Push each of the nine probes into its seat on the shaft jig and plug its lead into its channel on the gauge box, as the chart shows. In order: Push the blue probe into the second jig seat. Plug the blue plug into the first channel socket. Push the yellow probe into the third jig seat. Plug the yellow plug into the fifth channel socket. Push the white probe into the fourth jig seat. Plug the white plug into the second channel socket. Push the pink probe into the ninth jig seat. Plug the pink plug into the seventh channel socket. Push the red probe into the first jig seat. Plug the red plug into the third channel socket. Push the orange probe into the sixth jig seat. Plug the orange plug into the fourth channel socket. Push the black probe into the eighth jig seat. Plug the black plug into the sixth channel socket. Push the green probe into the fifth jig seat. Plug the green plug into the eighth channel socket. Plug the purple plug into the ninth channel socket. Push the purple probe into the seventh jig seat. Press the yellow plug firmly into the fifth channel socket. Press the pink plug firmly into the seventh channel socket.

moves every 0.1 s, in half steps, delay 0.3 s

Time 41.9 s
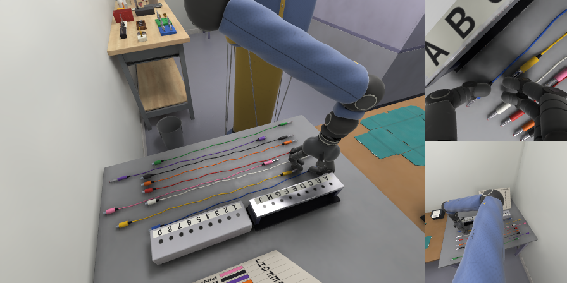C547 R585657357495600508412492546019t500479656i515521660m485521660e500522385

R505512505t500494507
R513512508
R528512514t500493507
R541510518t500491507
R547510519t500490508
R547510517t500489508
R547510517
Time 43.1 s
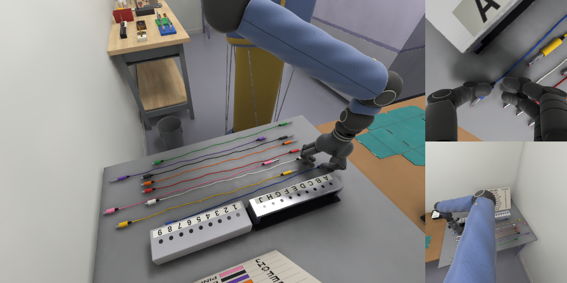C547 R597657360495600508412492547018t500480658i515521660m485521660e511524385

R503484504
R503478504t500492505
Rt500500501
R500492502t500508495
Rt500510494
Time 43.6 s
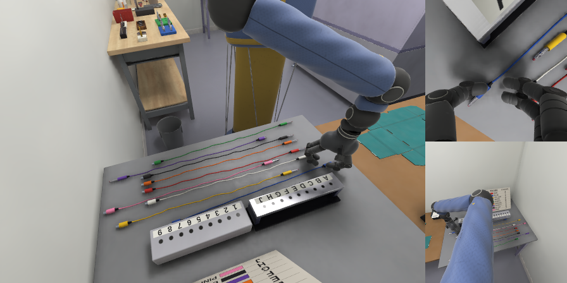C547 R600655361495600508412491547029t500470663i515521660m485521660e513523385

hold
hold
R504480501500506500500e500488500
R506464501500514498500
R506460499499530494500
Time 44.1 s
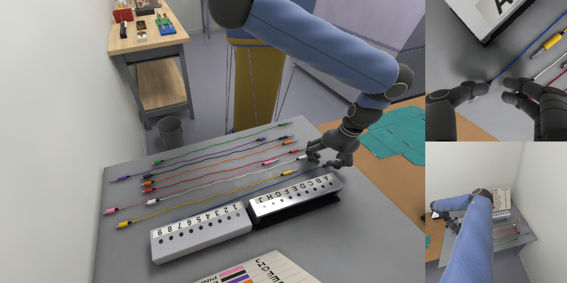C547 R601653361494599508412491547023t500476660i515521660m485521660e513522385

R504470499500544490500
R504478499502552488500
R504480497502554488500
R504480499502554488500
R506484501500552488500
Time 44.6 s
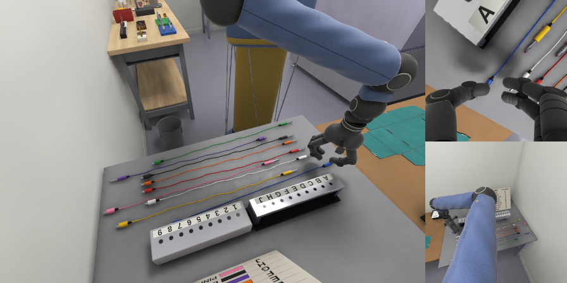C547 R602647361500600509423494563022t500477659i515521660m485521660e507520385

R506504501500542490500
R508526501501528492500
R506536501501514496500
R504534499
R502522500
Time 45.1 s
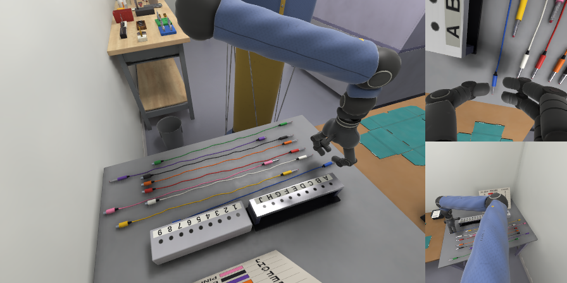C547 R603643360514599506459500591022t500477659i515521660m485521660e493528386

R502506502
hold
hold
R507506503
R511514506500498500500
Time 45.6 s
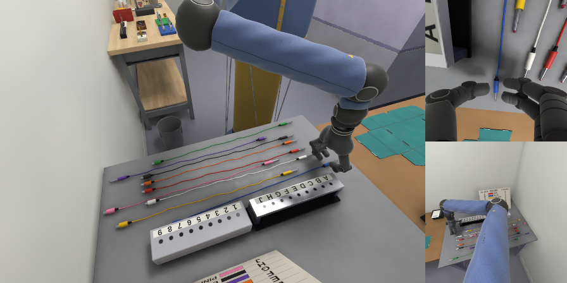C547 R603650360516599506464500593022t500477659i515521660m485521660e492534387

R515518508
R515518506498496500500
R511520504
R504522501
R500518500
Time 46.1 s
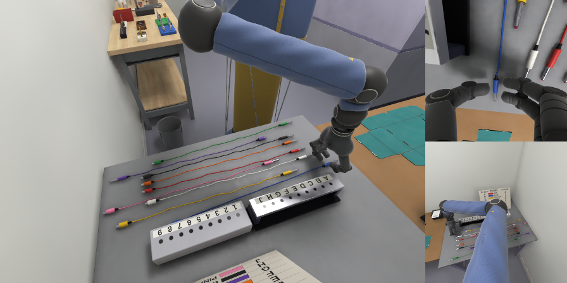C547 R605653360516598507464500593022t500477659i515521660m485521660e494536387

R500514502
R500512502
R502512502
R502506502
hold
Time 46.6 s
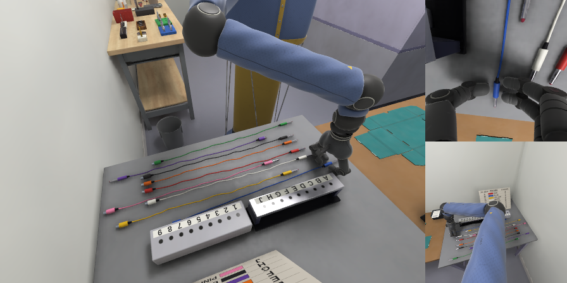C547 R606658361516599506462500593022t500477659i515521660m485521660e496539387

hold
Rt500504500i500497502m500495500
hold
Ri500497502m500495500
Rt500504499i500496501m500495499
Rt500504499m500495500
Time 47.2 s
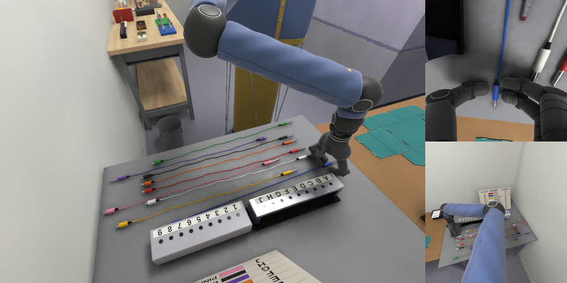C547 R606659361516599506462500593020t500478659i515520659m485520660e496540387

Rt500504499i500496501m500495500
Rt500504500i500497501m500495500
Rt500499500i500497502m500501500
Rt500500499i500501501m500499499
Rt500502498i500500499m500497498
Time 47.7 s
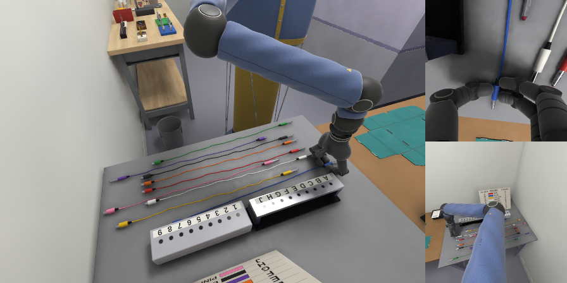C547 R606660361516599506462500593007t500484659i515514659m485513660e496540388

Ri500501500
Rt500503499i500500501
Ri500499501
hold
R500502502
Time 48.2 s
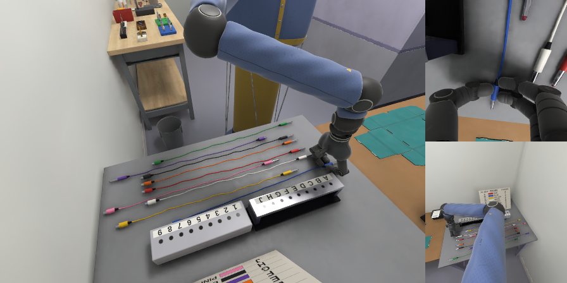C547 R606660361516599506462500593006t500484658i515513658m485512660e496540387

R500500502t500503498m500497499
R500496502
R502486502
R502476502
R500458500500502500500i500498499
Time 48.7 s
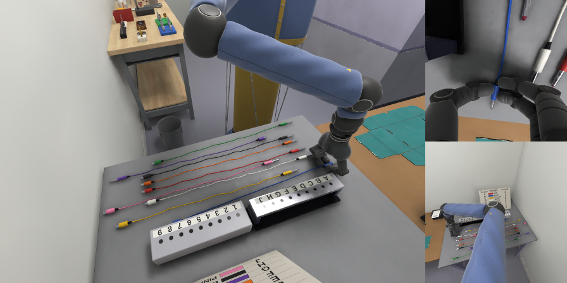C547 R606660361516599506462500593006t500484658i515512659m485512660e496540388

R498438498502506498500e487466494
R497430494501518496500t500502499
R495438495505538491500
R495450493506550487500t500503499
R493458491508554485500
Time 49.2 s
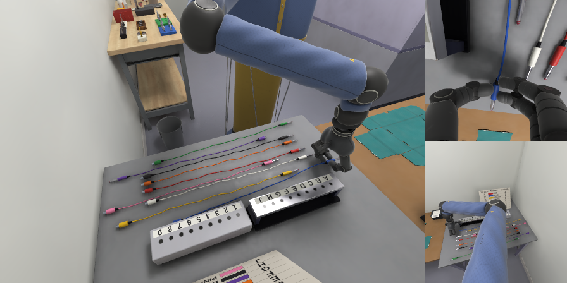C547 R606651360517598506464501593006t500484658i515513659m485512660e494535387

R493464491510556484500i500498499
R492468489512556484500
R494470487511554482500i500497499
R494474487513552482500
R492476485515552482500t500504499
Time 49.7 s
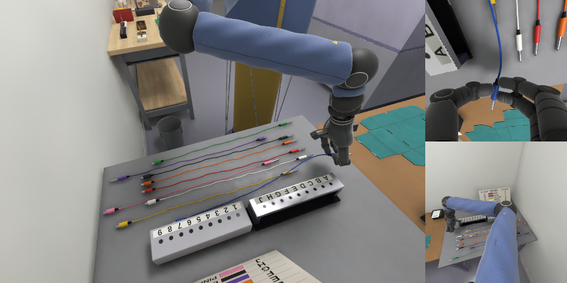C547 R604639358529596501506497600006t500484658i515513659m485512660e479537389

R492476485515552482500
R492476485517550481500e451536526
R490478487519550481500
R492480485521550479500
R492482485521550479500
